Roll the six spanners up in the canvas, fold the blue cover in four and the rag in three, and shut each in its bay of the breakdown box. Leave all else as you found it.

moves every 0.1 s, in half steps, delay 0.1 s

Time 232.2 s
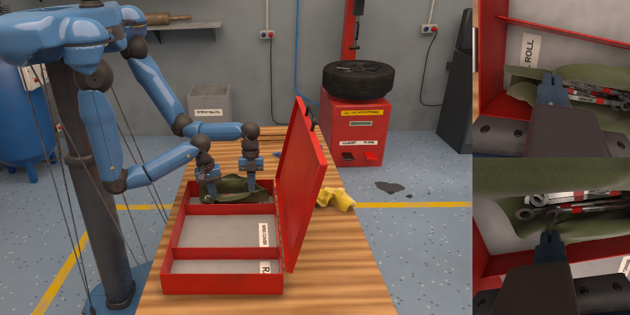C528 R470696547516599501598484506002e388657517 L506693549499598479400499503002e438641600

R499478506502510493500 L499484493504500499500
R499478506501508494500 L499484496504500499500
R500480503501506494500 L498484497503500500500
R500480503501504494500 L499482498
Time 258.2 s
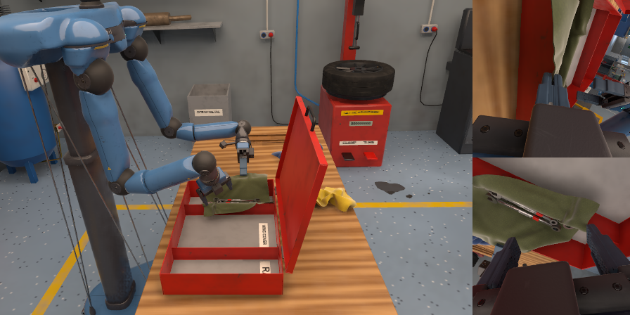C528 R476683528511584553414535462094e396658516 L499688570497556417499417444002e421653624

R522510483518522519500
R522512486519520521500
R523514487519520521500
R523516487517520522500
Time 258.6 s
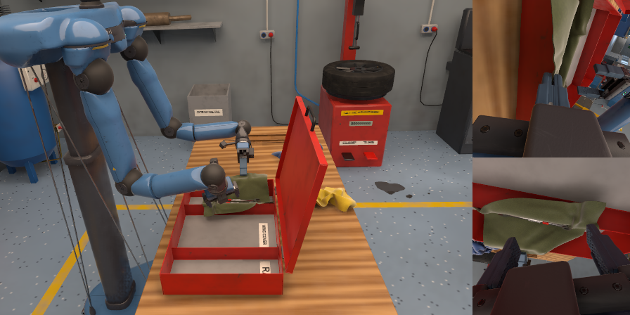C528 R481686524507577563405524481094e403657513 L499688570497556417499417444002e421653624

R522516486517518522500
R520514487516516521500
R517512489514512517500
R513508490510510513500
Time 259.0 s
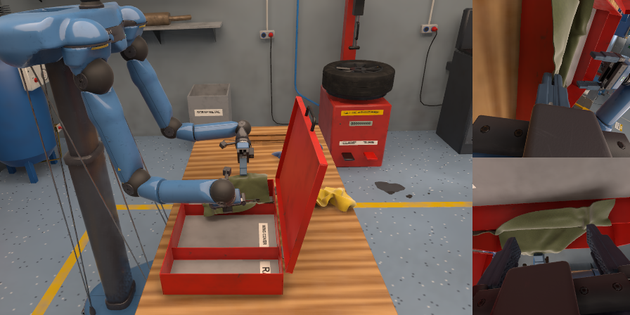C528 R486689521504569572400509497094e410655509 L499688570497556417499417444002e421653624

R508506494507508509500
R506502498
hold
hold
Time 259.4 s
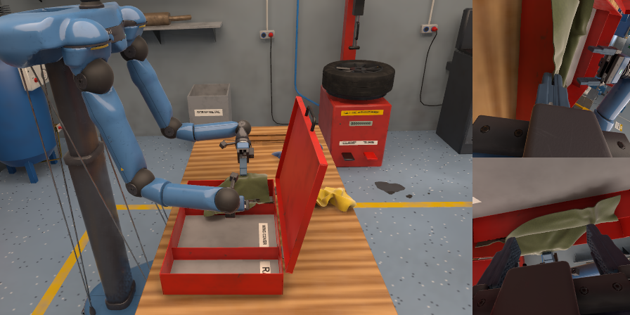C528 R488691520503565576400501503094e413654507 L499688570496556417499417444002e421653624

R498500501
hold
hold
R498508497
R495518494498498501500
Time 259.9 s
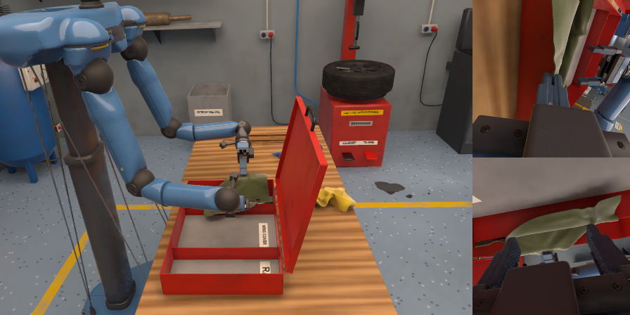C528 R488692520503565576400501503094e413654507 L499688570496556417499417444002e421653624

R492524493496498501500
R492524493496498501500
R494526495497496500500
R495528496497496500500
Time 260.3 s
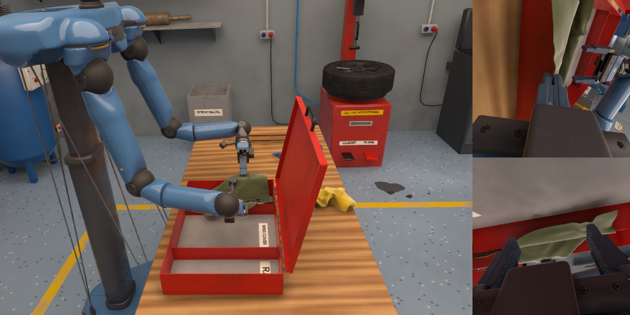C528 R486697518501567575400501500094e413654507 L499688570497556417499417444002e421653624

R496526498497496500500
R498524501
R500524503500496500500
R498522504
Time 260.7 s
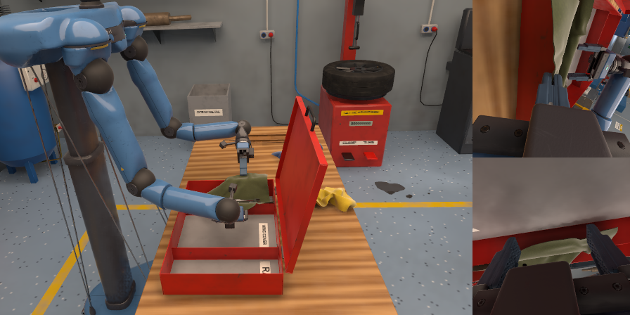C528 R486703518499567574400501497094e414654507 L499688570497556417499417444002e421653624

R500514503500496500500
R499508506
R501502514500496500500
R500500523500496500500
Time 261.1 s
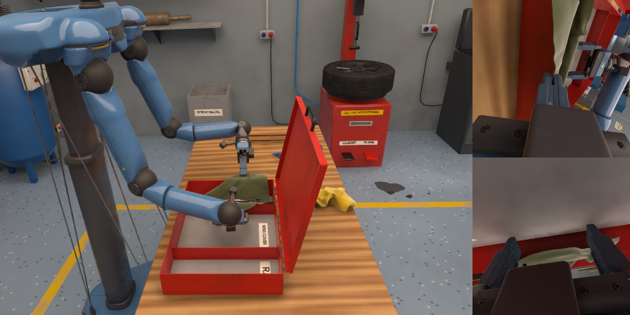C528 R486705520497567574400501495094e415653507 L499688570496556417499417444002e421653624

R501500524499496498500
R500498523
R501494514500498500500
R500490503
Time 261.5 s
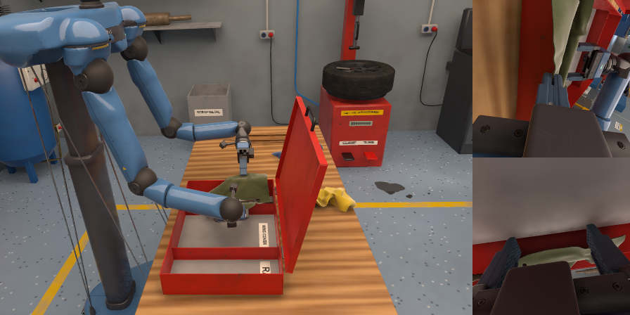C528 R486705524495568574400501492094e415654509 L499688570496556417499417444002e421653624

R499482498
R497476500
R499478498
R499484498
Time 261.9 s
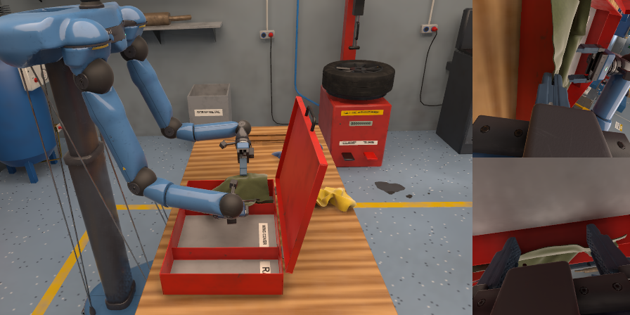C528 R486701524495567574400501492094e414654509 L499688570496556417499417444002e421653624

R500486503500502500500
R499488506500504500500
R501490507
R501492507500502500500
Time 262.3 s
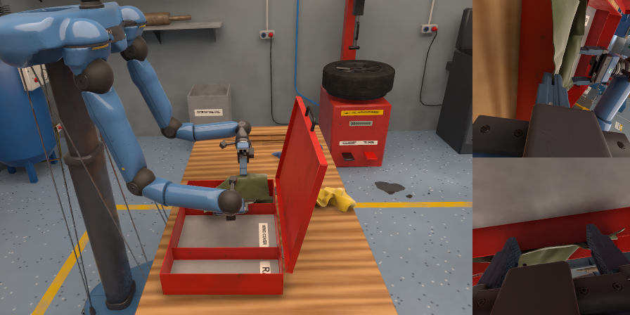C528 R486698525496568574400501494094e413654509 L499688570496556417499417444002e421653624

R501494507500504500500
R499496506
hold
hold
